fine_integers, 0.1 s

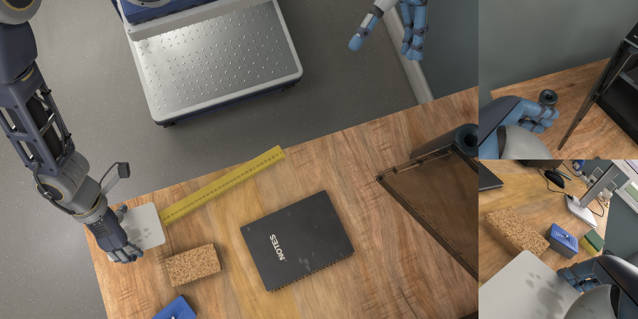R 715 -338 68, 4 16 -99, 100 0 4, 81, tips 12 -11 103, 18 88 105, 3 88 105, -10 88 102. L 617 139 415, 73 -43 -53, -27 -89 35, 81, tips 13 10 103, 18 -89 104, 3 -89 105, -11 -90 102. Camera 787 -131 953, -16 6 -99, 32 95 0
71544,-33818,6815,-21520,-21580,-2112,8060,1170,-1138,10287,1818,8770,10463,323,8809,10541,-1028,8841,10243,61670,13878,41511,24068,-1254,11887,8060,1259,1027,10332,1776,-8898,10427,337,-8947,10526,-1057,-9013,10208

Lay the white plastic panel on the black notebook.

72839,-30360,8681,-21365,-21700,-2104,7153,1189,1136,10710,1746,7602,10799,328,8374,10570,-968,8512,10304,61690,13881,41493,24061,-1259,11894,8060,1259,1026,10333,1776,-8897,10428,337,-8946,10527,-1057,-9014,10208
